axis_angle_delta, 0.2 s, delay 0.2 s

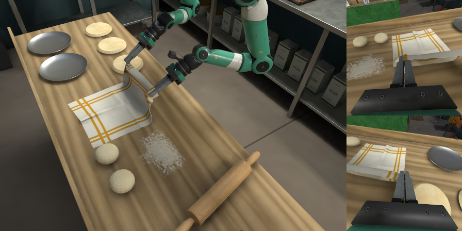R 301 -136 111, 86 6 -51, 6 -100 0, 2. L 312 112 110, 85 -11 -51, -13 -99 0, 2. Base. Camera 665 839 825, -36 -59 -72, -85 53 0

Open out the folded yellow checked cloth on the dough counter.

right position: -7.3 -0.2 -6.5; rotation: 0.09 0.97 0.24 14.0; gripper: 0.1
left position: -7.2 0.0 -6.5; rotation: 0.09 0.93 -0.34 12.2; gripper: 0.5
base: 0.0 0.0 0.0
